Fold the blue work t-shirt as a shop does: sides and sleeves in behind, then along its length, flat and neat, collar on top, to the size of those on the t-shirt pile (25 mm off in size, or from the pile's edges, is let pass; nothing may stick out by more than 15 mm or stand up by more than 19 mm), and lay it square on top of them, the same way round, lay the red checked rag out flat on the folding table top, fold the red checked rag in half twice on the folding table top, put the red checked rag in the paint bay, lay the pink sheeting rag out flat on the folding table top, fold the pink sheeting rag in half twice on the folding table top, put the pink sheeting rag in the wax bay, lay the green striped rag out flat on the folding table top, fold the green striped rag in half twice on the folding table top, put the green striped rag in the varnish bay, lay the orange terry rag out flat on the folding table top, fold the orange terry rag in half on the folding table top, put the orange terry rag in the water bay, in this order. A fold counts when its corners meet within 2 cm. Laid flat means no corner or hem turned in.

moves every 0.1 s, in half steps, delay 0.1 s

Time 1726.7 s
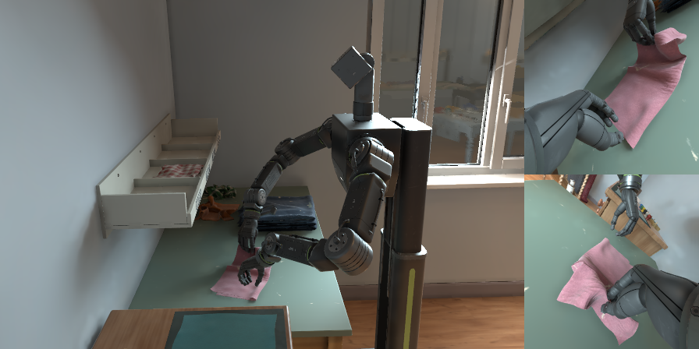C518 R486703646500600500471500404000t512529606i517543606m502541607r489539602l476540592e528629726 L487700584494600504582507444016t513475604i518447605m503446605r490446602l477444592e551636511

R514506531
R514506531
R513504528
R510502522
R508502515
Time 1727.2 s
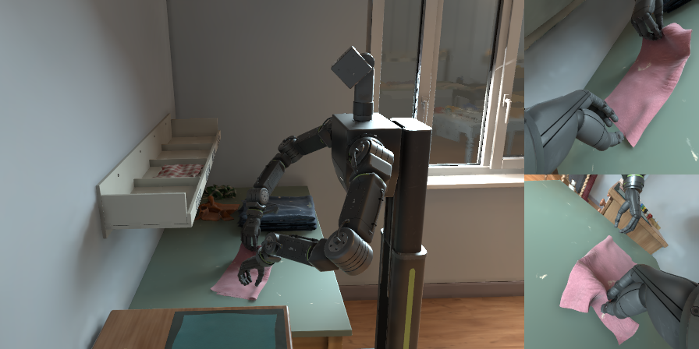C518 R489704652500600500470500404000t512529606i517543606m502541607r489539602l476540592e531627730 L487700584494600504582507444016t513475604i518447605m503446605r490446602l477444592e551636511

R507500510
R505500504
hold
hold
hold
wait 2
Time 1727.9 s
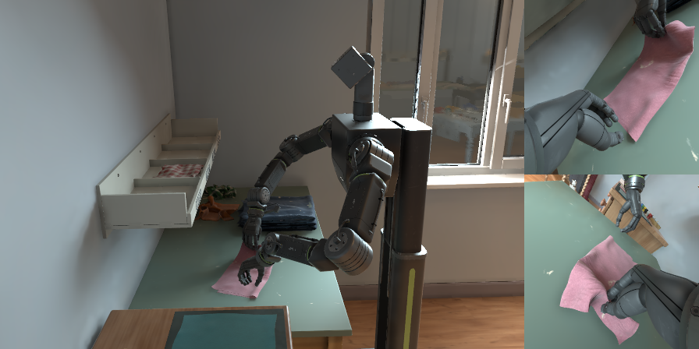C518 R489705653500600500470501404000t512529606i517543606m502541607r489539602l476540592e532627730 L487700584494600504582507444016t513475604i518447605m503446605r490446602l477444592e551636511

R501500498
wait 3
L499496502500496500500t500504500i500496500m500496500r500496500l500496500
R503500499 L496494503500492500500t500509500i500490500m500491500r500491500l500490500
L490492507500486500500t500509500m500491500r500491500
R503502499 L487492509498482499500
R501504498 L481488513498474499500
